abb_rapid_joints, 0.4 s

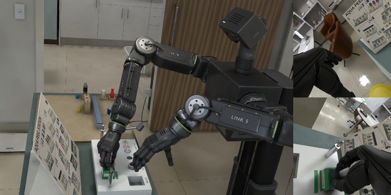R joints 106 13 -127 95 74 -25 46, 522 51 95, -1 -1 -100, 63 77 -1, 25, tips 12 20 104, 20 57 105, 5 59 105, -8 34 49, -18 33 44. L joints -2 106 14 123 86 -62 42, 453 346 289, 0 0 -100, -100 0 0, 81, tips 13 10 103, 18 -89 104, 3 -90 105, -11 -90 102, -24 -88 86. Torso joints 785. Base. Camera 709 1143 836, -24 -89 -39, -97 21 11
T_ROB_R: MoveAbsJ [105.6,13.4,-127.4,95.2,73.7,-24.8,46.3], vmax, fine, tool0;
T_ROB_R: g_MoveTo 24.6;
T_ROB_R: Set_thumb [12.4,20.5,103.9];
T_ROB_R: Set_index [20.2,56.7,104.8];
T_ROB_R: Set_middle [5.1,58.7,104.7];
T_ROB_R: Set_ring [-8.2,33.5,48.5];
T_ROB_R: Set_little [-17.9,33.2,43.8];
T_ROB_L: MoveAbsJ [-2.4,105.6,14.4,123.5,85.8,-61.8,41.8], vmax, fine, tool0;
T_ROB_L: g_MoveTo 80.6;
T_ROB_L: Set_thumb [12.6,10.3,103.3];
T_ROB_L: Set_index [17.7,-89.0,104.3];
T_ROB_L: Set_middle [3.3,-89.5,105.3];
T_ROB_L: Set_ring [-10.6,-90.1,102.1];
T_ROB_L: Set_little [-23.7,-87.9,85.7];
Set_torso [784.9];
Set_base [0.0,0.0,0.0];

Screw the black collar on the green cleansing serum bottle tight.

T_ROB_R: MoveAbsJ [98.6,9.3,-116.5,97.8,54.1,-63.1,98.5], vmax, fine, tool0;
T_ROB_R: g_MoveTo 9.7;
T_ROB_R: Set_thumb [14.2,37.7,98.9];
T_ROB_R: Set_index [18.8,48.2,102.8];
T_ROB_R: Set_middle [4.9,49.4,101.8];
T_ROB_R: Set_ring [-8.2,34.1,48.0];
T_ROB_R: Set_little [-17.9,34.2,42.8];
T_ROB_L: MoveAbsJ [-2.4,105.6,14.4,123.4,85.9,-61.8,41.7], vmax, fine, tool0;
Set_base [0.1,0.1,0.0];
